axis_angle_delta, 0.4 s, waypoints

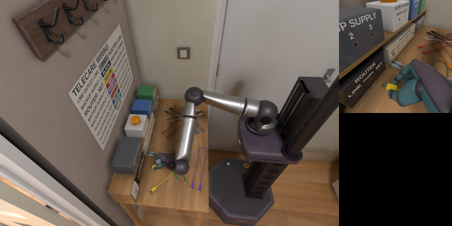R 604 198 859, 56 17 -81, 24 -97 -3, 3, tips 16 34 124, 16 58 125, 6 45 63, -10 43 56, -22 42 51. Base. Camera 394 685 1845, 14 -67 -73, -99 -13 -6

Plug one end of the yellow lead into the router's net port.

position: 3.4 -3.5 -1.7; rotation: 0.04 0.01 -1.00 15.0; gripper: 0.0; thumb: 0.1 0.7 -0.2; index: 0.1 -0.7 -0.2; middle: 0.0 0.0 0.1; ring: 0.0 0.0 0.0; little: 0.1 0.0 0.0
base: 0.0 0.0 0.0
